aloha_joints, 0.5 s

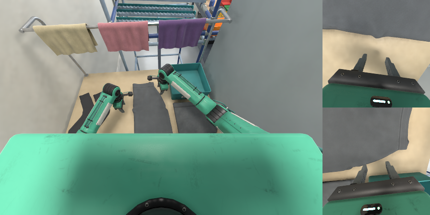R joints 40 9 -51 81 37 -88 -58, 618 9 130, 13 18 -97, 95 26 18, 56. L joints 10 26 -20 104 29 -103 119, 492 283 80, 0 1 -100, -100 -8 -1, 56. Torso joints 814. Base. Head 0 62. Camera 120 1 786, 47 0 -88, 0 -100 0
[0.176, 0.462, -0.343, 1.817, 0.498, -1.800, 2.069, 0.51, 0.696, 0.151, -0.882, 1.419, 0.638, -1.543, -1.009, 0.51, 0.814, 0.000, 0.000, 0.000, -0.001, 1.082]

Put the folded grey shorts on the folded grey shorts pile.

[0.179, 0.425, -0.390, 1.803, 0.470, -1.782, 2.110, 0.51, 0.612, 0.225, -0.933, 1.542, 0.557, -1.668, -0.864, 0.51, 0.814, 0.000, 0.000, 0.000, -0.002, 1.082]
